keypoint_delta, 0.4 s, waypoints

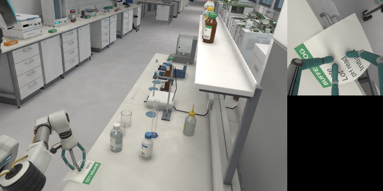R -267 879 883, 25 97 -3, -28 10 95, 25, tips 0 -11 199, 31 18 199, -10 5 199. Base. Camera 890, 3 45 89, 100 -7 0

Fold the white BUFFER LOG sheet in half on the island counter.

R462521509572457479577473486t500498501i500499500m500500500 B500500500
